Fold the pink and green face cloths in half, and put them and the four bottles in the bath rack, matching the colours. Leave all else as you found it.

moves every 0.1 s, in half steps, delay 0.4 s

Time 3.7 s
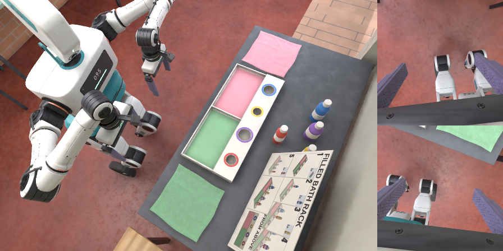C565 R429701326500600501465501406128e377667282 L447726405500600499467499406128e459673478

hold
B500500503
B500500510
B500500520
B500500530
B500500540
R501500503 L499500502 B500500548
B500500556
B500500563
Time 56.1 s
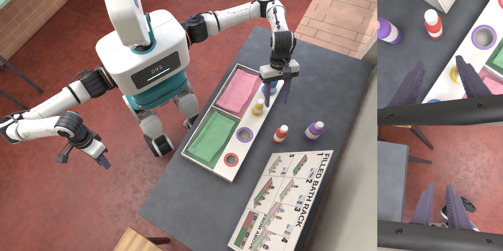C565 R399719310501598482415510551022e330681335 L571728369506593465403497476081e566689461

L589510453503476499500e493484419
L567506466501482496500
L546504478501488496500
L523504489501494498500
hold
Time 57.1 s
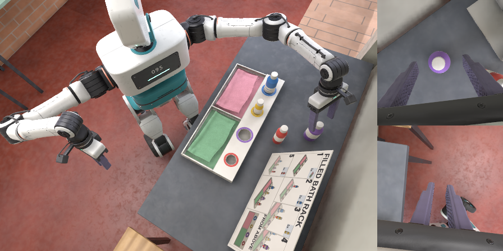C565 R399719310501598482415510551022e330681335 L605732349514596474416498446084e564686431

L507590492
L504576495
L503552497
L503526499
L500508500
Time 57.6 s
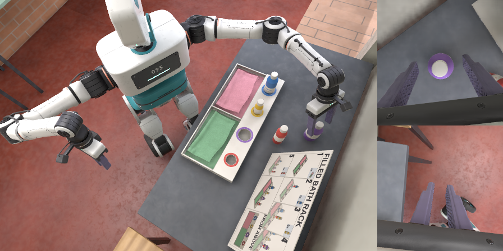C565 R399719310501598482415510551022e330681335 L607747348515596474416498446084e565693431

hold
hold
L500498500500498500460
L500498500500498500460
L500500500500500500460
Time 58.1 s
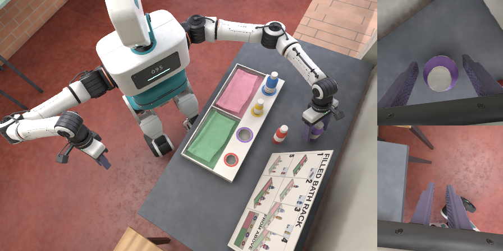C565 R399719310501598482415510551022e330681335 L608757347515595474416498446084e565696431

hold
L500500500500500500462
hold
L500500500
hold
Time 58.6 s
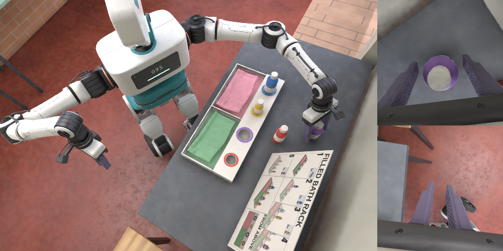C565 R399719310501598482415510551022e330681335 L608757348515595474416498445059e565696431

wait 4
L500468500
L495434502e499468502
L468418518e504464531
L437422539e508474562
L410446555e508486579
L392474559501502503500e504494578
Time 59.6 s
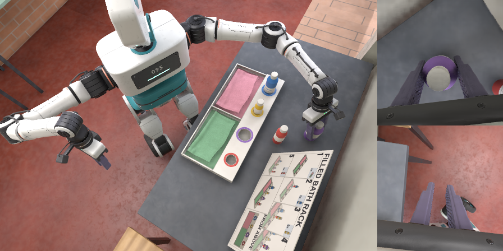C565 R399719310501598482415510551022e330681335 L607750348515595474416498445053e565693432

L379488548501504503500
L372488533501506503500
L371492505501506503500
L374498479501508503500
L379500459501510503500e498484440
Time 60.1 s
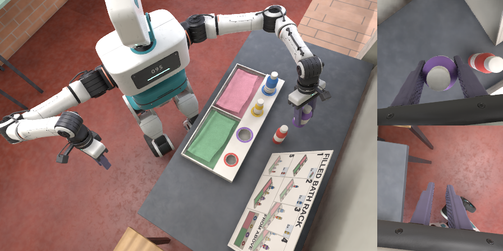C565 R399719310501598482415510551022e330681335 L586738360516595473416499446053e567690451

L383502452501510503500
L394514452500510500500
L412528456500508500500
L446538472499504502500
L481540489
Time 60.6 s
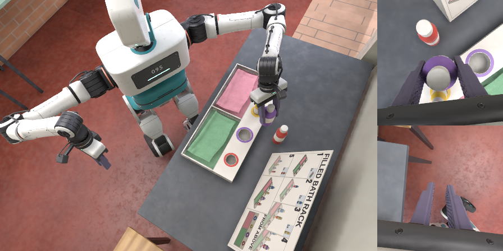C565 R399719310501598482415510551022e330681335 L552736356514595473412499452053e566687441

L496526499
L500508500
hold
hold
hold
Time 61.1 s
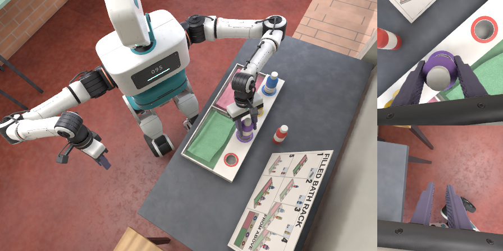C565 R399719310501598482415510551022e330681335 L536745349512595472410499456053e565690431

L503502499
L503506499
L501508498
L501508498
L500510500
L500512500
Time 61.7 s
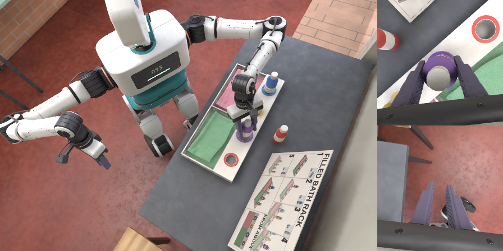C565 R399719310501598482415510551022e330681335 L536746348512595473410499456053e565690431

L500512500
L500512500e500500500
L500512500e500500500
L500508500e501502503
L502508501e501504503
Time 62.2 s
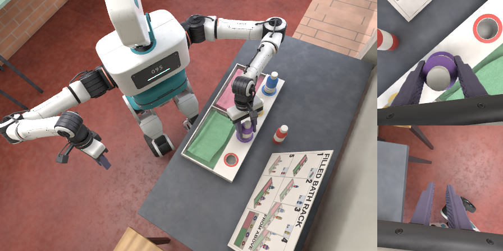C565 R399719310501598482415510551022e330681335 L536749348512595472410499456053e565691431

L502510501e500504500
L501510498e500502500
L501512498e500502500
hold
L503502499
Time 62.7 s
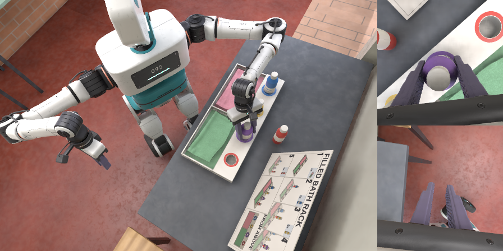C565 R399719310501598482415510551022e330681335 L536752348512595473410498456053e565692431

hold
hold
L500500500500500500500
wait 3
L500500500500500500523
hold
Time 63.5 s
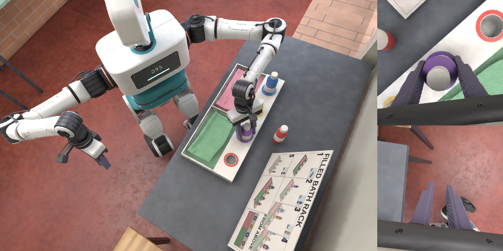C565 R399719310501598482415510551022e330681335 L536753348512595473410498456053e565692431

hold
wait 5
L499470502
L501436504
L498410506
L500402506
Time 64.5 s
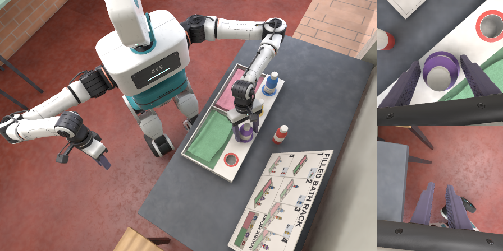C565 R399719310501598482415510551022e330681335 L536753348512595473410498456076e565692431

L524414504
L554434502500500500496e500474519
L588466497
L609492492
L610508490501500498506
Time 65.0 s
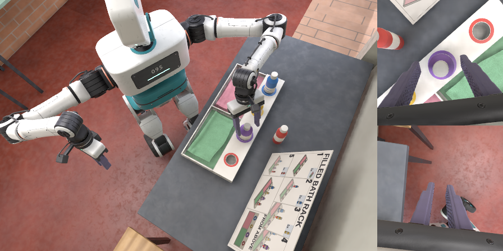C565 R399719310501598482415510551022e330681335 L537733349512595472410498456076e564684432

L596510492
L573510492499500497500
L549506492
L525502496
L507500498
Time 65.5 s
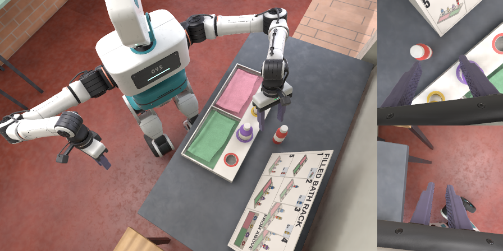C565 R399719310501598482415510551022e330681335 L562728348511596473410498456072e565685436

hold
hold
hold
hold
L499534497
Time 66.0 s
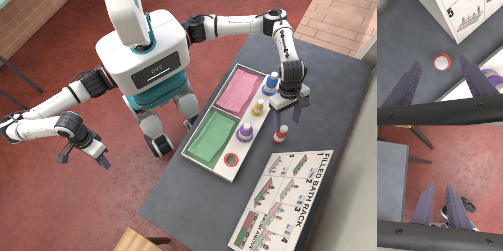C565 R399719310501598482415510551022e330681335 L571729347512595472410499456072e565686436

L500570494e503520503
L503592492e503524503
L501596492
L501580492
L503554492
L501526496
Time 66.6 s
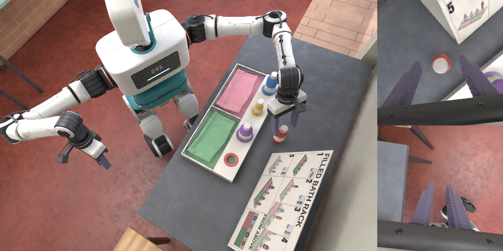C565 R399719310501598482415510551022e330681335 L572742346512595473410499456072e566690437

hold
hold
hold
L500500500500500500460
L500500500500500500460
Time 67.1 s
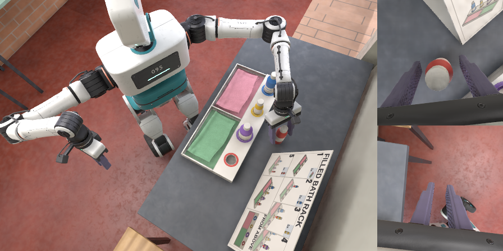C565 R399719310501598482415510551022e330681335 L572754344512595472410499456072e566694437

L500500500500500500460
hold
L500500500500500500473
hold
hold
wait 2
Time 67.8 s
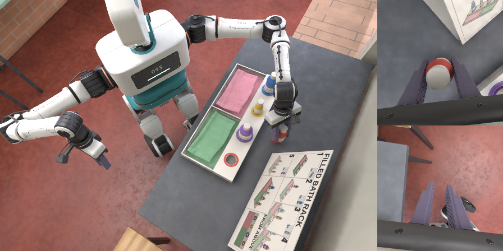C565 R399719310501598482415510551022e330681335 L572754344512595472410499456041e566694437

hold
L500468500
L494438498
L469422487500504500500
L437426474500508500500
L412452460500510500500e488474451
L394480452500512500500e483478441
L389494448500514500500e478486435
L390492446500514500500e472488429
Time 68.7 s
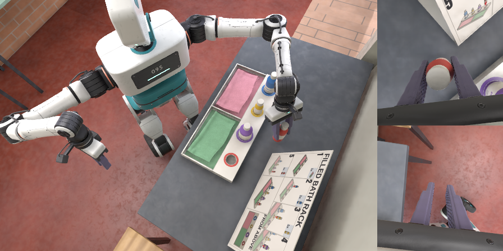C565 R399719310501598482415510551022e330681335 L567741342511595472409499458041e565689433

L395492450499512502500e469486432
L400494454499512502500
L411506458499512502500
L428522464500510500500
L457534478
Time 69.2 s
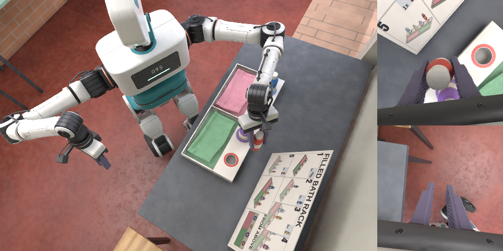C565 R399719310501598482415510551022e330681335 L538736329508595471405499469041e558685414

L482536491
L496522499497502501500
hold
L500498500500500500500
hold
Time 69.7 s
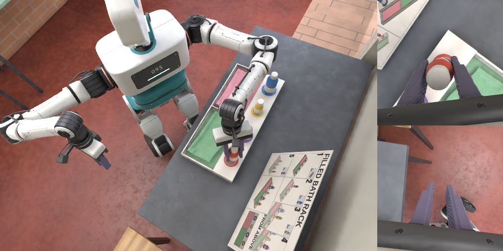C565 R399719309501598482415510551022e330681335 L519741320506596471403499476041e552687403

hold
L499502502
L499504502
L499508502
L499510502
